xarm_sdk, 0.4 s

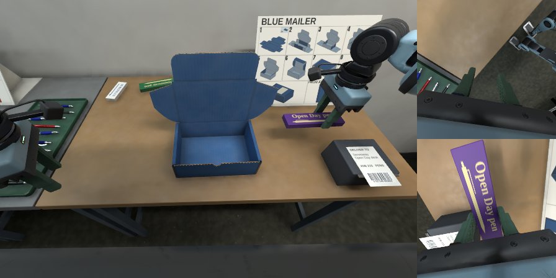R 535 -337 959, 0 0 -100, 100 3 0, 43. L 348 323 987, 0 0 -100, -89 -45 0, 44. Base. Head -1 52. Camera 183 -1 1318, 61 -1 -79, -1 -100 0
right.set_servo_cartesian([535.0, -337.2, 958.7, 179.8, 0.0, 91.6])
right.set_gripper_position(333)
left.set_servo_cartesian([348.0, 322.6, 987.0, 179.8, 0.2, -63.3])
left.set_gripper_position(339)
base.move(0.0, 0.0, 0.0)
head.move(-0.7, 52.2)

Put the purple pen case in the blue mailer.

right.set_servo_cartesian([492.3, -225.1, 963.0, 179.9, -0.5, 91.9])
right.set_gripper_position(240)
left.set_servo_cartesian([347.7, 322.3, 987.4, 179.9, 0.1, -63.3])
base.move(-0.1, 0.1, 0.0)
